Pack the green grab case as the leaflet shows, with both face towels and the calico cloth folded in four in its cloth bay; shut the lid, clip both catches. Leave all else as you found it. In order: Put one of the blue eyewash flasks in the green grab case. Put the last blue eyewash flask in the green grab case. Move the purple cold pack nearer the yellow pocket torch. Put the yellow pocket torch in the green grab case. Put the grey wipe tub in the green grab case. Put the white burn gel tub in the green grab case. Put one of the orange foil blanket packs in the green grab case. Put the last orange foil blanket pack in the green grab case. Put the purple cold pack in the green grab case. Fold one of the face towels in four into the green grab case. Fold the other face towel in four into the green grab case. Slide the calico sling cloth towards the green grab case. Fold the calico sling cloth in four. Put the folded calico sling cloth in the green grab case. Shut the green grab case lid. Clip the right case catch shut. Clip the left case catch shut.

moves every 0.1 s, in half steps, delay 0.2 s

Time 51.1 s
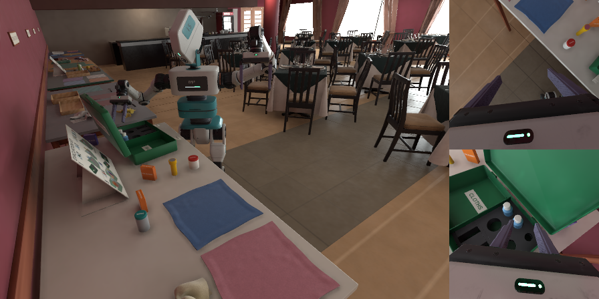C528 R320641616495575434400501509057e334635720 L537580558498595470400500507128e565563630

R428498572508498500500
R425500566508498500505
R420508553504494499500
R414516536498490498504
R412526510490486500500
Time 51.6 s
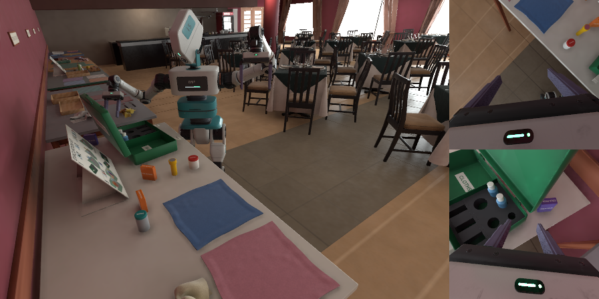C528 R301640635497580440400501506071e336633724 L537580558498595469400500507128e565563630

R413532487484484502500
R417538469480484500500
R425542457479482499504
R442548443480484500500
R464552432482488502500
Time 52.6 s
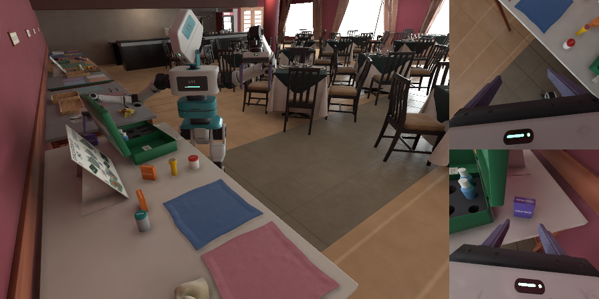C528 R272660619517563424402501479079e325634706 L537580558498595469400500507128e565563630

hold
hold
hold
R503502493
R505506485
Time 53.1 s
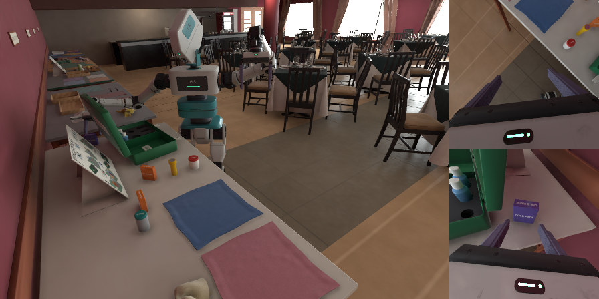C528 R274664613516562423402501480079e326636704 L537580558498595470400500507128e565563630

R505510478
R506510474498498502500
R508508472
R508504470
R507502468
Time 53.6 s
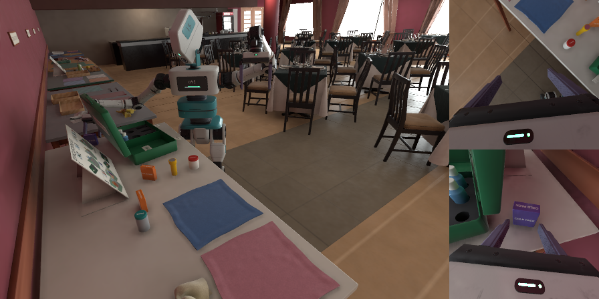C528 R275666608516562423402500479079e325637702 L537580558498595470400500507128e565563630

R506500470
R505500476
R503500485
R500500492
hold
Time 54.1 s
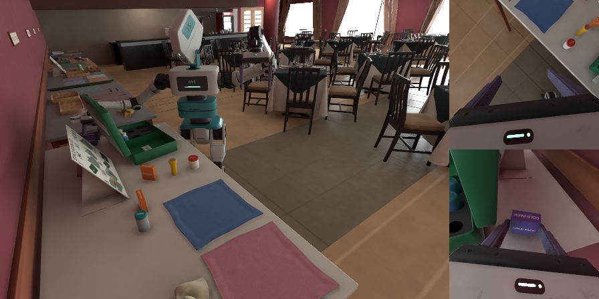C528 R277666600516562423402499479079e324637699 L537580558498595469400500507128e565563630

hold
hold
R502500502500500500496
hold
R500500500
hold
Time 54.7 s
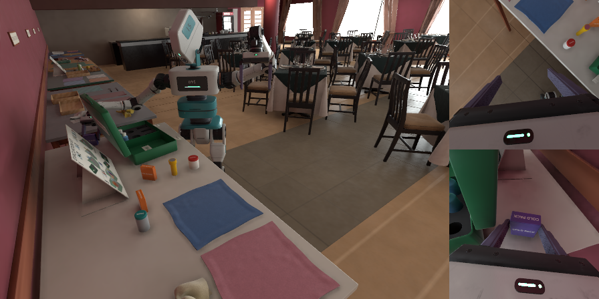C528 R277666600516561423402499479079e324637698 L537580558498595469400500507128e565563630

R500500500500500500496
R500500500
R500500500500500500496
hold
R500500500500500500496
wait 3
R496494511
R494486526
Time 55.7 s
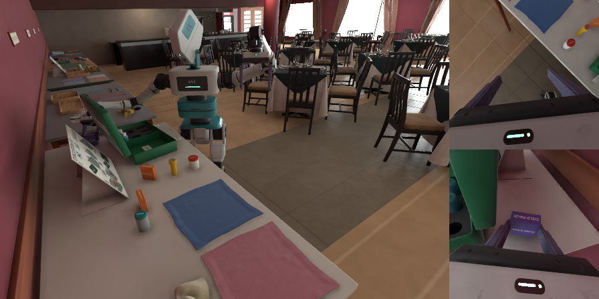C528 R277666600516562423402499479070e324637698 L537580558498595469400500507128e565563630

R490478547
R488476566
R485474577
R485472581502502500500
R492460582506504499500e508484543
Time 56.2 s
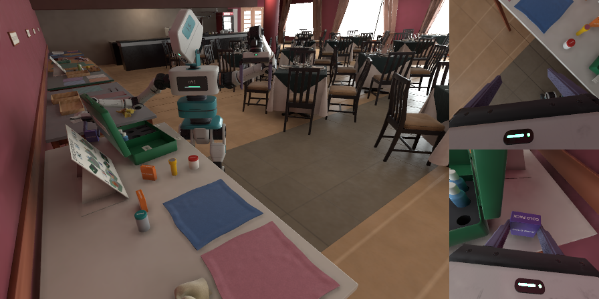C528 R275662610516562423402499479070e325637703 L537580558498595470400500507128e565563630

R501444578508506500500e508478545
R514432571511508502500e510480543
R527428564513510501500e511482541
R547432555510508500500
R565440545508506498500
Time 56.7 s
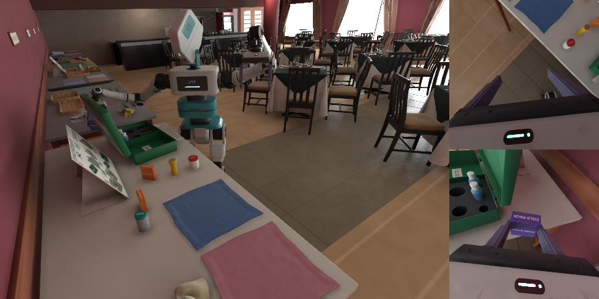C528 R274649631511566426401500485070e328633714 L537580558498595469400500507128e565563630

R583454531504504499500
R593466514500500498500
R597474484493494497500
R593478457491488496500
R586484436490484494500
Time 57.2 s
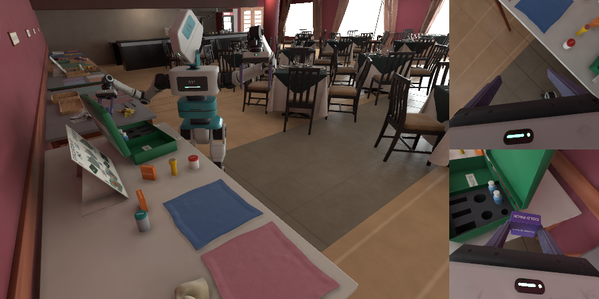C528 R293635642506570429400500491070e336634724 L537580558498595469400500507128e565563630

R579490423488482494500e494510481
R573492416487482495500
R571492416487482495500
R569492417487482495500
R569490415487482497500
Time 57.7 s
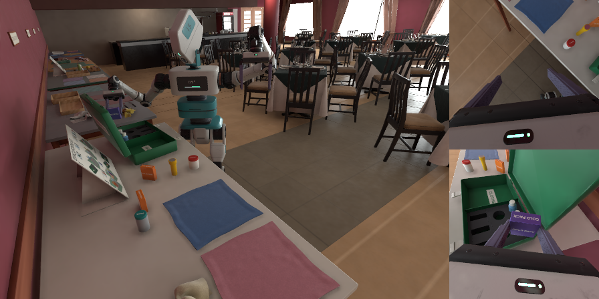C528 R315632624519563425403502477070e337638720 L537580558498595469400500507128e565563630

R571490414487482497500
R571492416487482497500
R569492417487482495500
R566490420487482495500
R553492437489486496500
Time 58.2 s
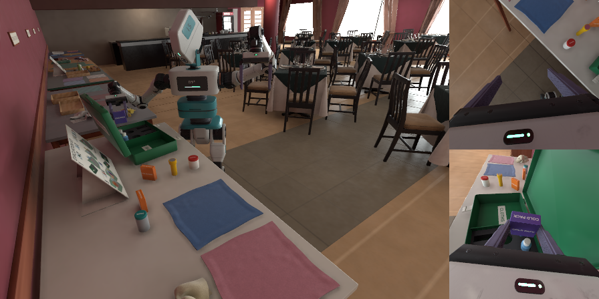C528 R334630602534554423408502461070e331639710 L537580558498595469400500507128e565563630

R537494457491492498500e485490479
R519496477
hold
hold
hold
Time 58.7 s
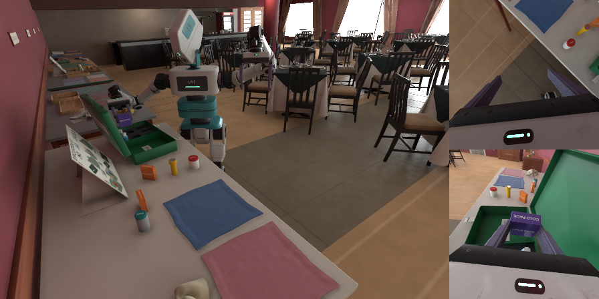C528 R346628587543547423413501451070e325637702 L537580558498595469400500507128e565563630

R519502485
R540504468502500502500
R559504452505502503500
R573506441505502503500
R580506435505504503500
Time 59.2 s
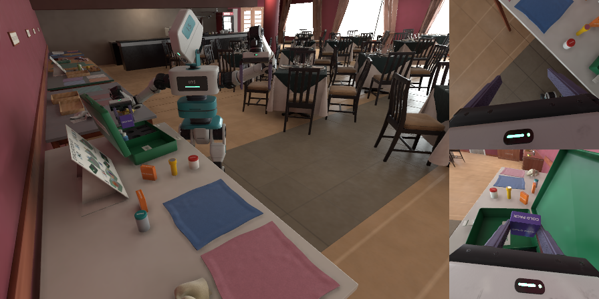C528 R352629582543549424413501452070e323635700 L537580558498595469400500507128e565563630

R579506439505504503500
R559504454
R542502468500500502500
R531502475502502502500e490466455
R529502475e506520452
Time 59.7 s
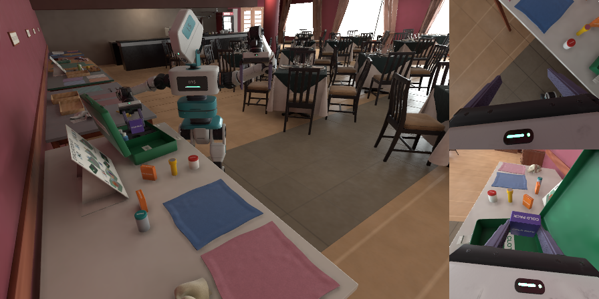C528 R371631567539553425411500454070e311615683 L537580558498595469400500507128e565563630

R538504469502502500500e524570435
R553506455502502502500e546592406
R571506443505502503500
R580506437505502503500
R580506437505504503500
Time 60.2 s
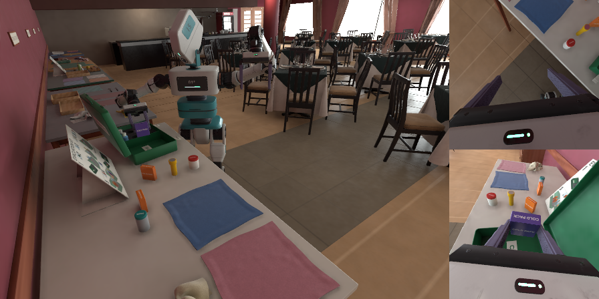C528 R382633557537556426410500455070e314623666 L537580558498595469400500507128e565563630

R579506439505504503500
R577512440503502503500
R570528445502502502500
R559540454
R540540468500502500500
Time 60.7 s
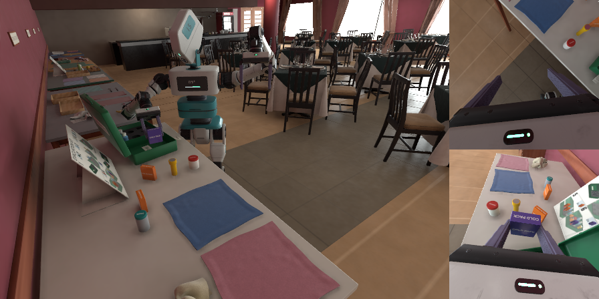C528 R404636540533561428409499458070e334633636 L537580558498595469400500507128e565563630

R522530481
R508516492
hold
hold
R498500500
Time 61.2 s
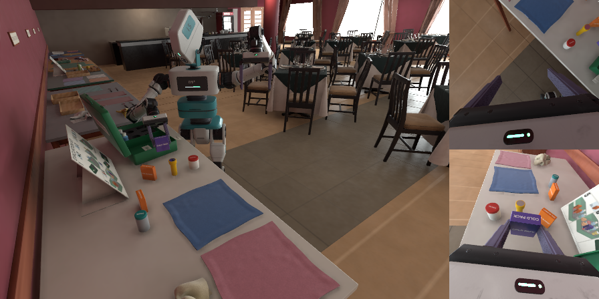C528 R412643534532561428409499459070e344636630 L537580558498595470400500507128e565563630

hold
hold
R500498500e487484497
Re468460495
Re459446493
Re462442494
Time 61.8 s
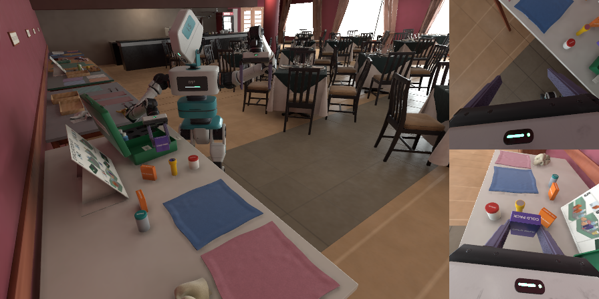C528 R412643534532561428409499459070e343635630 L537580558498595470400500507128e565563630

Re466440493
Re472438492
Re476440493
Re480442494
Re483444496
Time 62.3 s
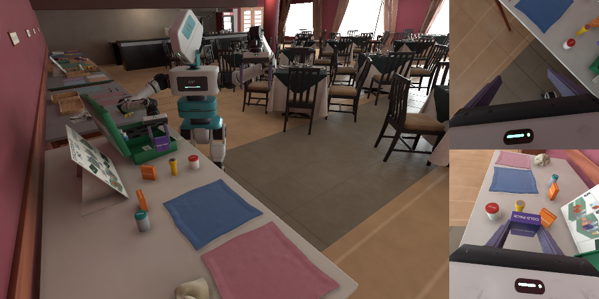C528 R412643534532561428409499459070e333620628 L537580558498595470400500507128e565564630

Re487442495
Re489444496
R500500500e495448495
Re499468496
hold
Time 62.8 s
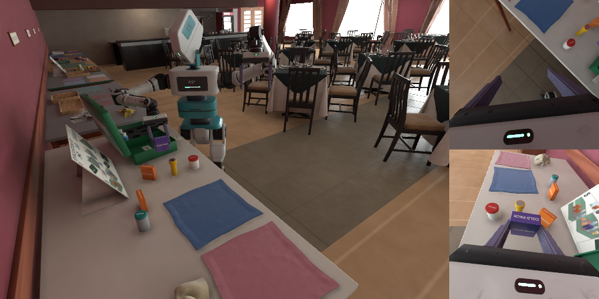C528 R412643534532561428409499459070e329604626 L537580558498595469400500507128e565563630

hold
hold
R500512500
R502528498
R503544495
R503554495
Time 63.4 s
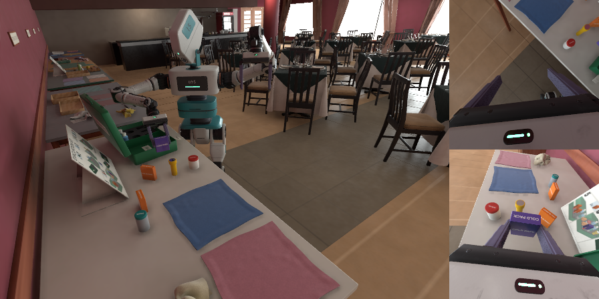C528 R412644534532561428409499459070e329600626 L537580558498595469400500507128e565563630

R505558495
R503556495e509522496
R503544495
R503528497
R500514500
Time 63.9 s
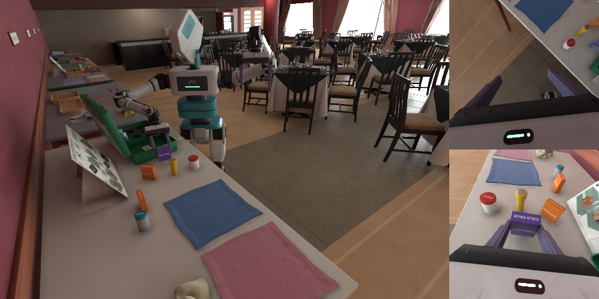C528 R413659532532561428409499459070e331608625 L537580558498595470400500507128e565563630

hold
hold
R500500502
hold
R500504500
R500510500
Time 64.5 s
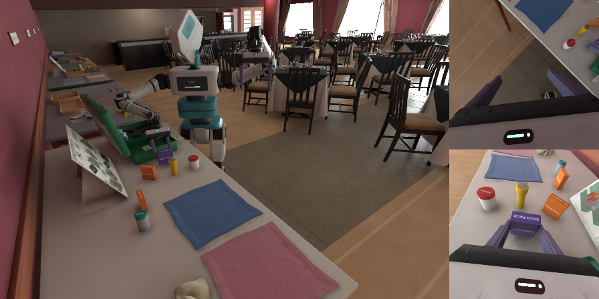C528 R414663532532561428409499459070e332609625 L537580558498595470400500507128e565563630

R502512500500502500500
R502510500
R500508500
R500510500
R500508500
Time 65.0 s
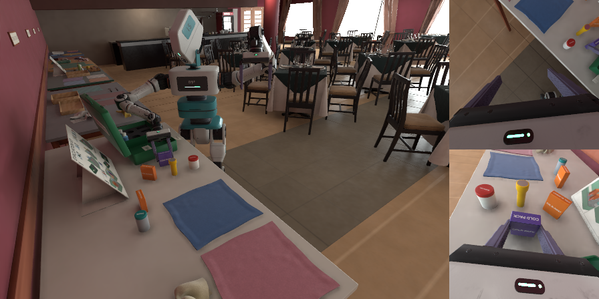C528 R414666532531561428409499460070e333611625 L537580558498595470400500507128e565563630

hold
hold
R500500500500500500500
hold
hold
hold
R500500500500500500514
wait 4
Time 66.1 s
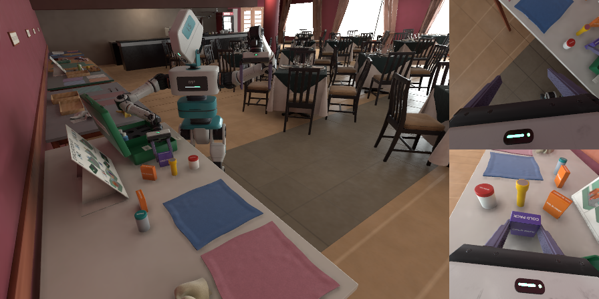C528 R414666532532561427409499459070e333612625 L537580558498595470400500507128e565563630

hold
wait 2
R498484502
R495464507502500500500
R494440512
R493424516502502502500
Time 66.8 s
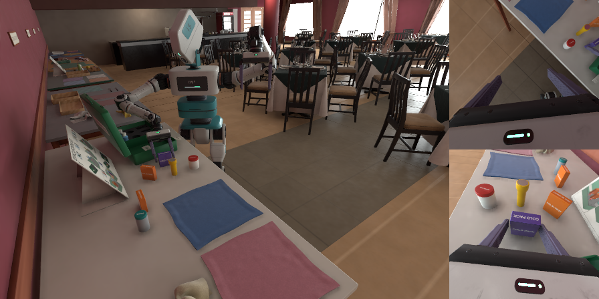C528 R414665532532561427409499459084e333611625 L537580558498595470400500507128e565563630

R491422531509506504500
R487432544517512504497e493446497
R487448552524516505500e502446491
R484464555528518508500
R484472557528520508500
